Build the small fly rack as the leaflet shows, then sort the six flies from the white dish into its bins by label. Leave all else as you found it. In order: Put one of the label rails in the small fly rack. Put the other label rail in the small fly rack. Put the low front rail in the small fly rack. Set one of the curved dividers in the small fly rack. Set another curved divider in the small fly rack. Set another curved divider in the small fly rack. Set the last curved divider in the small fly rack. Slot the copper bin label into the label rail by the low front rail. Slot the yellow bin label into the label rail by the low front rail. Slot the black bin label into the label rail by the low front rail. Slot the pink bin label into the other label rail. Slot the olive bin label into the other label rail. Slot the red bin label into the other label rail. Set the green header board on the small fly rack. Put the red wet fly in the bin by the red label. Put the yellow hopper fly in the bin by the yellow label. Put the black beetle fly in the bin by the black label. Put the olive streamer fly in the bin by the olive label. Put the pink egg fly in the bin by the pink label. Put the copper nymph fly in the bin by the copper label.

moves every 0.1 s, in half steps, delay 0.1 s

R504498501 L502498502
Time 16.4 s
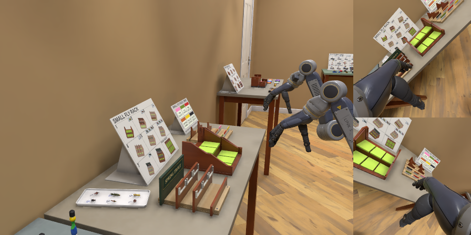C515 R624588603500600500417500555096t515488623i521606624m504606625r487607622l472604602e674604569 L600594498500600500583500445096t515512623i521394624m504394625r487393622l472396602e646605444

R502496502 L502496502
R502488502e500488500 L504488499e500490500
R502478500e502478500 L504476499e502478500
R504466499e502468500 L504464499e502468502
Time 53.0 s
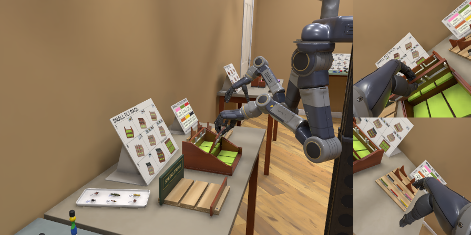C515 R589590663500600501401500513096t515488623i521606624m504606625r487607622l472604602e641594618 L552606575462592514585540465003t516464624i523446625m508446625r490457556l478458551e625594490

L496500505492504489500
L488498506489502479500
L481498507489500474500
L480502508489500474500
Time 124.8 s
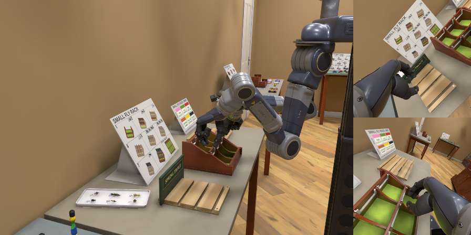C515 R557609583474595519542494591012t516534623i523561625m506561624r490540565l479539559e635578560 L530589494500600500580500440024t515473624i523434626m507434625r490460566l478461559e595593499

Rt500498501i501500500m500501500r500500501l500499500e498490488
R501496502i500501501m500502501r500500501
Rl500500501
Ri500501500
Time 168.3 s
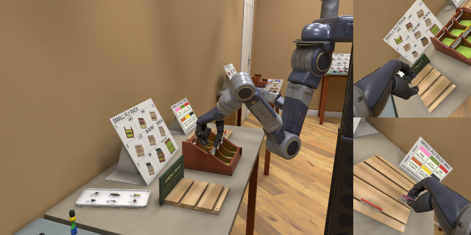C515 R568622683494600503407493536000t515540624i524553625m507553625r490540561l479540555e655592629 L530589494500600500580500440024t515473624i523434626m507434625r490460566l478461559e595593499

R490406467e492486531
R481424442501500502500m499493497r500501498l500501498e486492516
R470446421e483500502
R465464408499500503500e481502494
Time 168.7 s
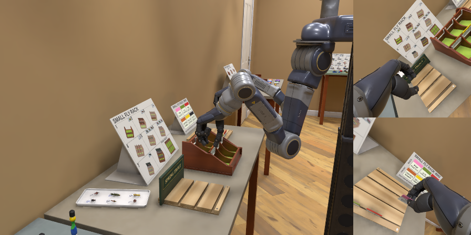C515 R565602675493600503407493536000t515540624i524552625m507553625r490541558l478541553e653590635 L530589495500600500580500440024t515473624i523434626m507434625r490460566l478461559e595593499

R466478400500500504500r500501499l500501498e484506486
R468486399e484506483
R468490399501500502500e479502486
R463492400502500504500t502516494r499501499e475500491
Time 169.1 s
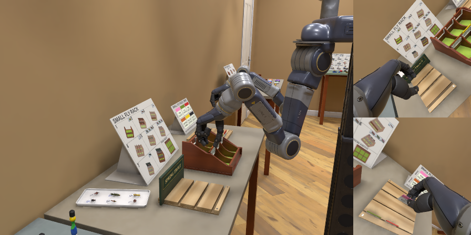C515 R557596654491600504407490537000t515540624i524552625m507553625r490542557l478542551e650591632 L530589494500600500580500440024t515473624i523434626m507434625r490460566l478461559e595593499

R462496400e469498496
R462496400500500504500e462494500
R461494399
R462494398502500504500
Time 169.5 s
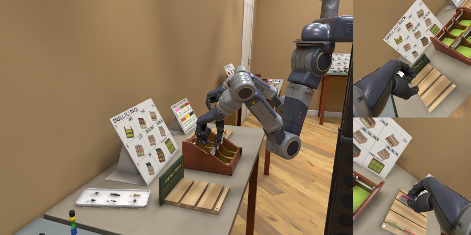C515 R547595629488599505408487537000t515540624i524552625m507553625r490543556l478542551e640590631 L530589494500600500580500440024t515473624i523434626m507434625r490460566l478461559e595593499

R463496400502500504500
R465496403500500504500
R465496403
R462496402500498504500e429472485
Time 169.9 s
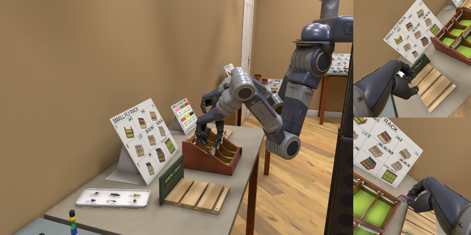C515 R539594607486599506408485537000t515540624i524552625m507553625r489543556l478542551e627586628 L530589494500600500580500440024t515473624i523434626m507434625r490460566l478461559e595593499

R462496400e428468479
R463498400502500504500e430468465
R464498397e433466454
R465498399500500504500e439466448
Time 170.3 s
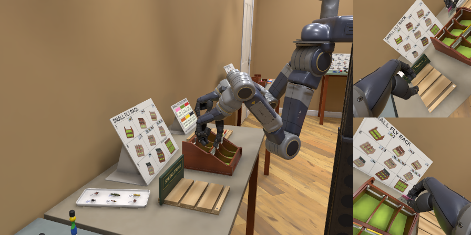C515 R530594584484598507409483536000t515540624i524552625m507553625r489543556l478542551e611579621 L530589494500600500580500440024t515473624i523434626m507434625r490460566l478461559e595593499

R468506413
R474520432499500503500
R486528464
R498528492
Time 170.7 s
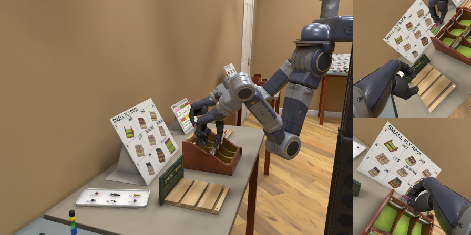C515 R522597567483598507409481537000t515540624i524552625m507553625r489543556l478542551e604575612 L530590494500600500580500440024t515473624i523434626m507434625r490460566l478461559e595593499

R504516503
hold
hold
hold
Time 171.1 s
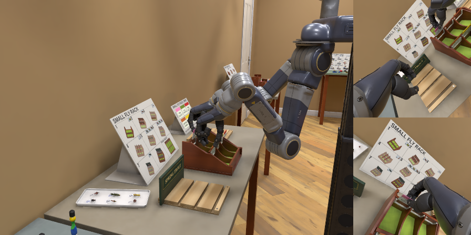C515 R522600567482598507409481537000t515540624i524552625m507553625r489543556l478542551e605575612 L530589494500600500580500440024t515473624i523434626m507434625r490460566l478461559e595593499

hold
hold
R504498503
R505498504
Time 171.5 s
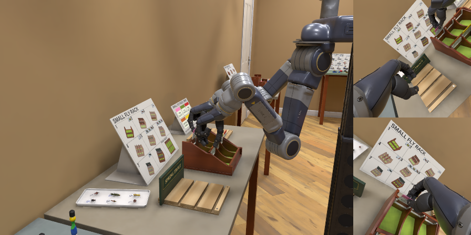C515 R522600566482598507409481537000t515540624i524552625m507553625r489543556l478542551e605576612 L530589494500600500580500440024t515473624i523434626m507434625r490460566l478461559e595593499

hold
hold
hold
R504502503503502505500
R505504504505504509500
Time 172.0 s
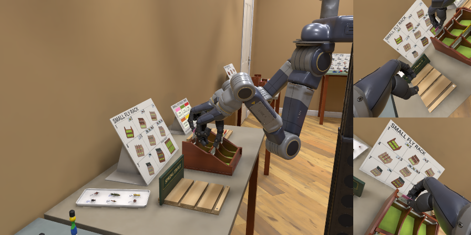C515 R522600567482598507409481537000t515540624i524552625m507553625r489543556l478542551e605576612 L530589494500600500580500440024t515473624i523434626m507434625r490460566l478461559e595593499

R503508505
R500512504501502502500
R497510506
R496504505
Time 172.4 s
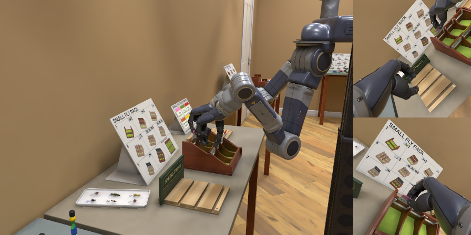C515 R522602568478597510411476538000t515540624i524552625m507553625r489543556l478542551e606577612 L530589494500600500580500440024t515473624i523434626m507434625r490460566l478461559e595593499

R497502504498500496500
R499506503496500493500
R499506503497500490500t503515495i497491496m499492496
R499508503496500488500
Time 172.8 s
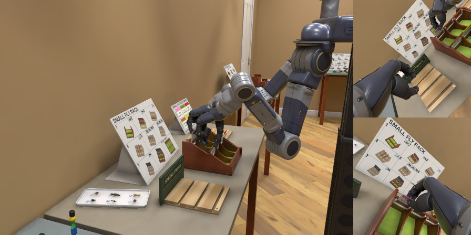C515 R521603568481598509410479538000t516540624i524552625m507553625r489543556l478542551e606576612 L530589494500600500580500440024t515473624i523434626m507434625r490460566l478461559e595593499

hold
hold
hold
hold
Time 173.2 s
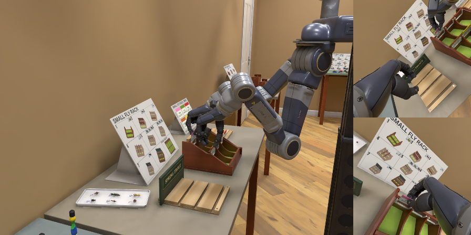C515 R520604568486599507409484539000t516540624i523552625m506553625r489543556l478542551e605575611 L530589494500600500580500440024t515473624i523434626m507434625r490460566l478461559e595593499

R505496504
R505488504498500501500
R508484503495500507500
R514484502492500515500
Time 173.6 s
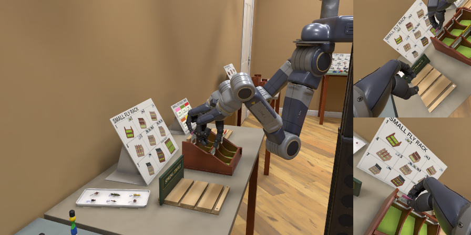C515 R521602568485599506409484539000t516540624i523552625m506553625r489543556l478542551e605575611 L530590494500600500580500440024t515473624i523434626m507434625r490460566l478461559e595593499

R516490501491500518500
R512496498493500513500
R508498498497500506500
hold
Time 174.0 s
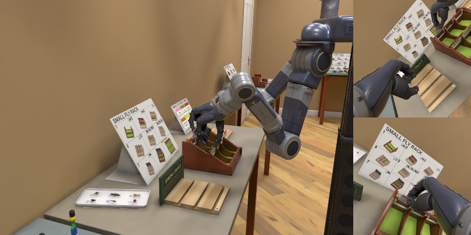C515 R523600568475597500411477540000t516540624i523552625m506553625r489543556l478542551e610579614 L530589494500600500580500440024t515473624i523434626m507434625r490460566l478461559e595593499

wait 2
Rt502516494
hold
R503500501500498500500
R502500499507496496500
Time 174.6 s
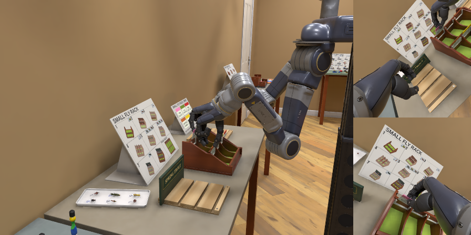C515 R523600568475597500411477540000t516540624i523552625m506553625r489543556l478542551e610580614 L530589494500600500580500440024t515473624i523434626m507434625r490460566l478461559e595593499

R499502498513496495500
R497504499510498497500
R496508502e493492504
R497506504
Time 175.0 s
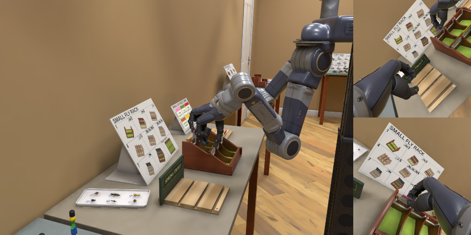C515 R522601568477597506410476536000t516540624i523552625m506553625r489543556l478542551e608578613 L530589494500600500580500440024t515473624i523434626m507434625r490460566l478461559e595593499

R498502505
R497504504498500496500
R497506504496500493500
R497506504495500491500
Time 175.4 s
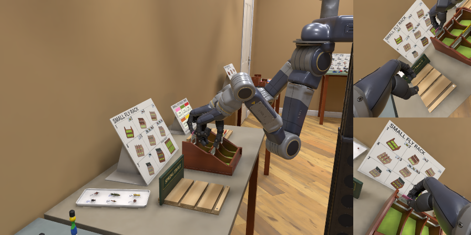C515 R521603568479598505409479536000t516540624i523552625m506553625r489543556l478542551e607577614 L530589494500600500580500440024t515473624i523434626m507434625r490460566l478461559e595593499

R497506504496500488500
hold
hold
hold
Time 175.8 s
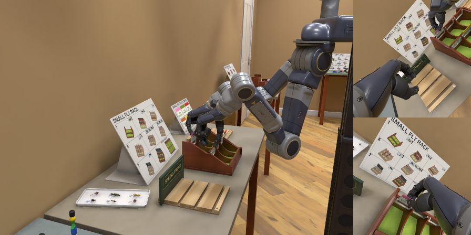C515 R520604568485599503408485537000t516540624i523552625m506553625r489543556l478542551e606576613 L530589494500600500580500440024t515473624i523434626m507434625r490460566l478461559e595593499

R500504500499500498500
R499510498497498495500
R499512498t501515494m499493497
R502512499500500500500
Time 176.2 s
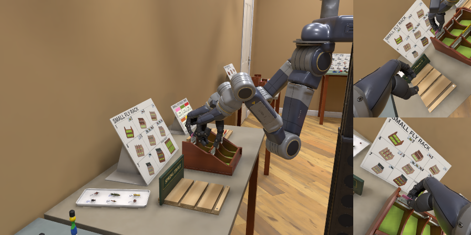C515 R520606568487599502408487536000t516540624i523552625m506553625r489543556l478542551e605576613 L530589494500600500580500440024t515473624i523434626m507434625r490460566l478461559e595593499

R503512501
R503510501t501512496i499494498m500495498
Rt500504499i500498499m500498499
R504500503t500499500i500501500m500501500
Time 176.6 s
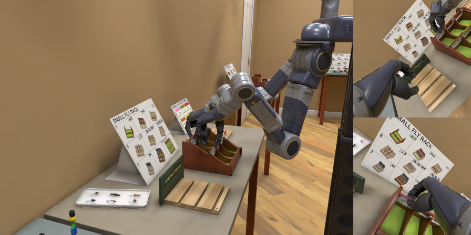C515 R520608568487599503408487536000t515540624i523553625m506553625r489543556l478542551e606576612 L530589494500600500580500440024t515473624i523434626m507434625r490460566l478461559e595593499

R504500503t500498500i500502500m500502500
Rt500497500i500503500m500503500
Rt500496500i500504500m500504500
Rt500491500i500509500m500509500r500500503l501498504
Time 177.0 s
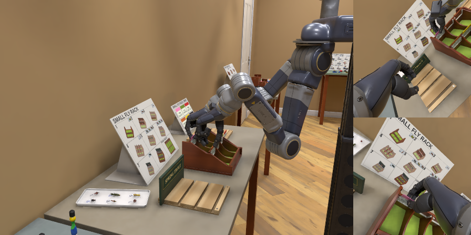C515 R520608568488599503408488536002t515537624i523555625m506555625r489543556l478542551e606576613 L529590494500600500580500440024t515473624i523434626m507434625r490460566l478461559e595593499

Rt500493500m500508500r500499504l500499503
Rr500498507l501498506
Rr500499504l500499502
Rr500501503l500500502
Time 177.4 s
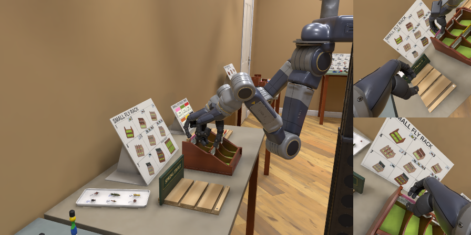C515 R520608568488599503408487536018t515530624i523563625m506563625r490541560l478540554e606576613 L530589494500600500580500440024t515473624i523434626m507434625r490460566l478461559e595593499

R503492501r500500502l500500502
R503482501
R507472510t500503500i500499500m500499500r500499503l501499503
R517464527t501508498i500496499m500496499r500499500l501500501
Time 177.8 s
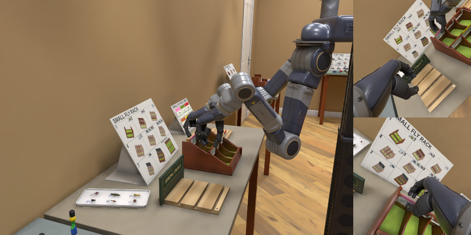C515 R520607568488599503408488536019t515529624i523564625m506564625r490541564l478540558e606576613 L530589494500600500580500440024t515473624i523434626m507434625r490460566l478461559e595593499

R530470550499500498500t500502500i500499500m500499500r500500501l501500501
R545490573t500499500r500500501
R554504587501500497500e561534547
R555508588e565534543
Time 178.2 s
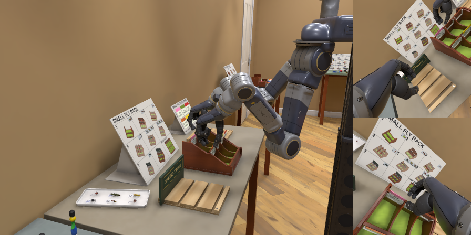C515 R526602578488599502408488536014t515533624i523562625m506562625r490540566l479539559e612580619 L530590494500600500580500440024t515473624i523434626m507434625r490460566l478461559e595593499

R553510585501500497500e572534530
R553514585e577532518
R553516585501500497500
R555516584
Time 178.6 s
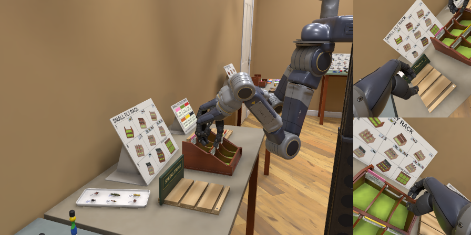C515 R538604598490599502407490536016t515531624i523562625m506563625r490540566l479539559e629588626 L530589494500600500580500440024t515473624i523434626m507434625r490460566l478461559e595593499

R555514584501502497500
R557514583
R559516582501500497500
R557518583501500497500
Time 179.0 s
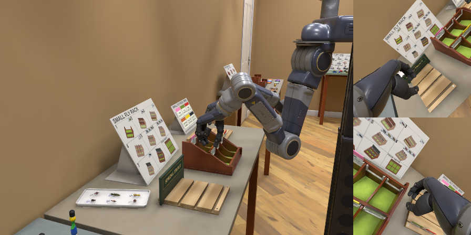C515 R550607616491600502408491537016t515531624i523562625m506563625r490540566l479539559e647594622 L530589494500600500580500440024t515473624i523434626m507434625r490460566l478461559e595593499

R552524583501500497500
R550532582501500497500
R541544566
R525560539
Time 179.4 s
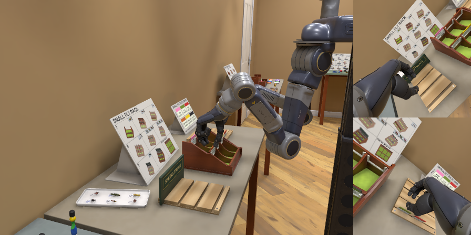C515 R561613634493600502407493537016t515531624i523562625m506563625r490540566l479539559e658596609 L530589494500600500580500440024t515473624i523434626m507434625r490460566l478461559e595593499

R513560516
R505546502
R504528498
hold
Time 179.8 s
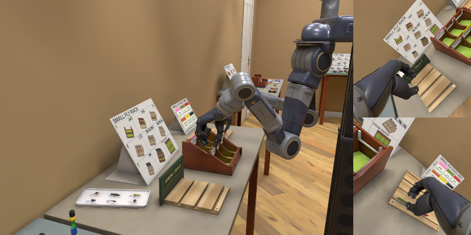C515 R564626640493600503407493537016t515531624i523562625m506563625r490540566l479539559e662596600 L530589494500600500580500440024t515473624i523434626m507434625r490460566l478461559e595593499

R503502501
hold
hold
R502498499
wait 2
R501510502
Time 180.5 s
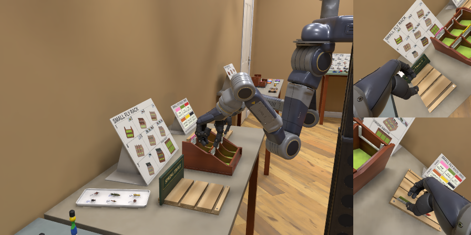C515 R565627640493600503407493537016t515531624i523562625m506563625r490540566l479539559e662596600 L530589494500600500580500440024t515473624i523434626m507434625r490460566l478461559e595593499

R499520503499500498500
R500522500
R499520498t500503500i500496500m500496500
R500514500t500504500i500495500m500495500
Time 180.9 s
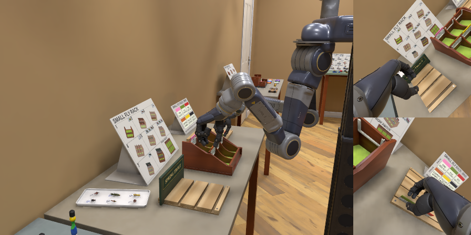C515 R564631640494600502407494537016t515531624i523562625m506563625r490540566l479539559e662596601 L530589494500600500580500440024t515473624i523434626m507434625r490460566l478461559e595593499

R503506501i500495500m500495500
R503502501t500503500i500495500m500495500
Rt500503500i500495500m500495500
Rt500503500i500495500m500495500
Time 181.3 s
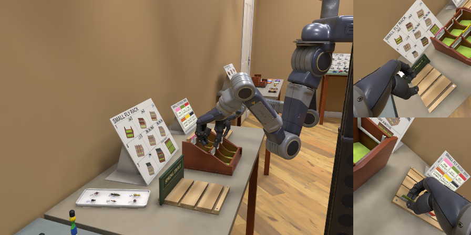C515 R564632640494600502407494537005t515536624i523556626m506556625r490540566l479539559e662596600 L530589494500600500580500440024t515473624i523434626m507434625r490460566l478461559e595593499

Rt500503501i500495500m500495500
Rt500504501
Rt500504499i500498499m500498499
Rt501510495i499496497m500496497r500500497l500500498
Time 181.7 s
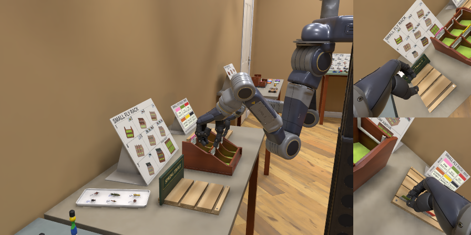C515 R564632640494600502407494537000t515537626i524552626m506552626r490540566l479539559e662596600 L530589494500600500580500440024t515473624i523434626m507434625r490460566l478461559e595593499

Rt502516492i498493496m499493495
R502500499t502516493r500500497l501500497
Ri498492497r500500497
R502500499l501501498
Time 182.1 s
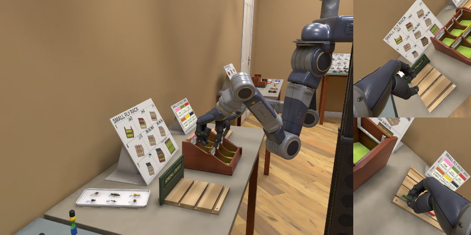C515 R564632640494600502407494537000t515539623i524552625m505551625r490540563l479539556e662596600 L530589494500600500580500440024t515473624i523434626m507434625r490460566l478461559e595593499

Rm500493497r500500497l500500498
Rl500500498
Rr500501497l500500498
R503492501
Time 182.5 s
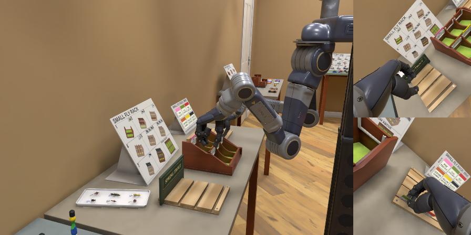C515 R564632640494600502407494537000t515539623i524551625m506551625r490540560l479540554e662596600 L530589494500600500580500440024t515473624i523434626m507434625r490460566l478461559e595593499

R503482501r500501497l500501498
R502464499
R502442499
R500422496r500501499l500501499
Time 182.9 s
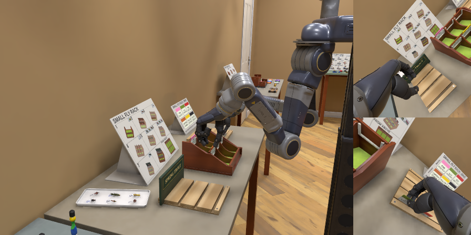C515 R564627639494600502407494537000t515539623i524551625m506551625r490541557l478541552e661596601 L530589494500600500580500440024t515473624i523434626m507434625r490460566l478461559e595593499

R496410488
R485414472501500502500e474496568
R471430445502500504500
R460446428502500504500
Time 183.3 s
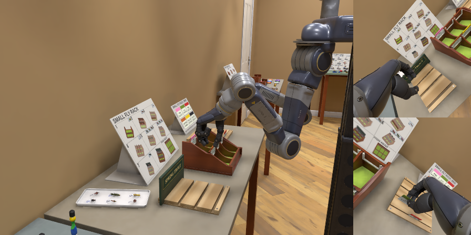C515 R561608635493600503407492537000t515539623i524551625m506551625r490542556l478542551e658596612 L530589494500600500580500440024t515473624i523434626m507434625r490460566l478461559e595593499

R451458415500500504500
R448468414501500506500
R448476414501500506500
R450480413501500506500
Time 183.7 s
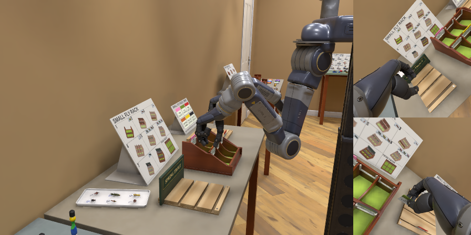C515 R548599614489599505408488537000t515539623i524551625m506551625r490542556l478542551e641592626 L530589494500600500580500440024t515473624i523434626m507434625r490460566l478461559e595593499

R450480413501500506500
R447480412501500506500
R445482412501500506500e410462493
R450490418503500505500
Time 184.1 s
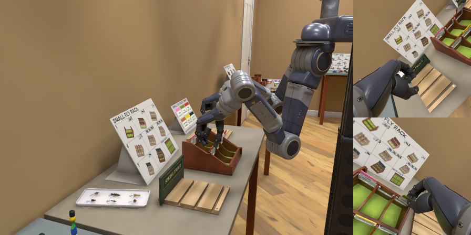C515 R537596597485599506408484537000t515539623i524551625m506551625r490542556l478542551e628587626 L530589494500600500580500440024t515473624i523434626m507434625r490460566l478461559e595593499

R459504434503500505500
R472516456500500504500
R491524482
R502522499
